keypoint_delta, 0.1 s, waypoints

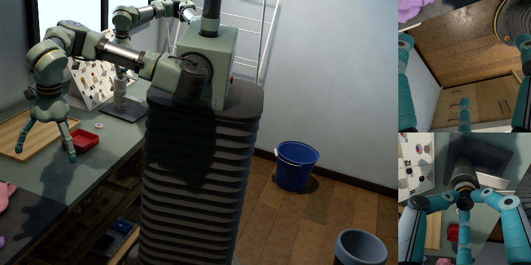R -266 782 1856, 0 100 0, 75 0 -67, 19, tips 0 -16 146, 15 9 145, -16 9 146. L -313 649 986, 0 100 0, 15 0 99, 142, tips 0 82 147, 71 -41 147, -71 -41 147. Base. Camera 1786, 6 50 87, 99 -11 0

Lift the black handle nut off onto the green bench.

R500495500506500482495500518t500524486i474484481m531482477 L501500499499500501499500501 B500500500
